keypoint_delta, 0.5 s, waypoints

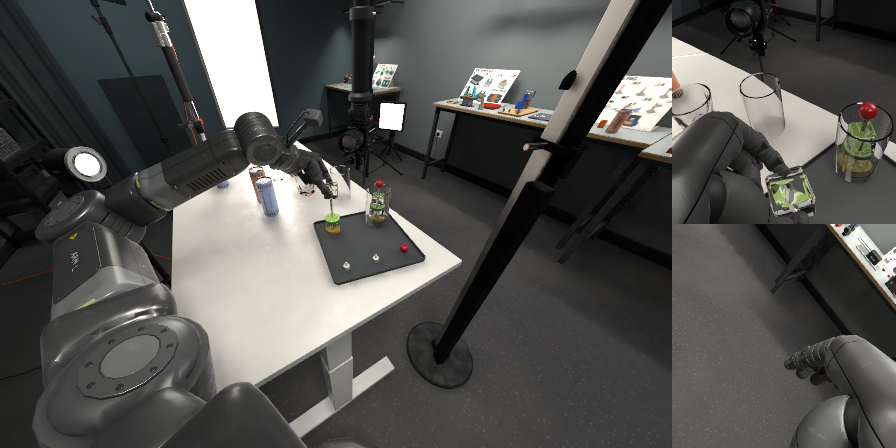R 542 163 -104, 0 100 0, 63 0 77, 96, tips 15 -12 123, 21 106 124, 4 106 125, -13 107 122, -28 104 102. L -28 287 507, 50 87 -2, -5 0 -100, 17, tips 15 -25 124, 15 -69 125, 7 -45 63, -10 -42 56, -22 -42 51. Base. Head 39 36. Camera 463, -3 62 78, 100 4 0

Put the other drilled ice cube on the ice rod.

R499500501500499500500499500 L458512548498500505500500474t502476493i503522493m500500500r500500500l500500500 E500500
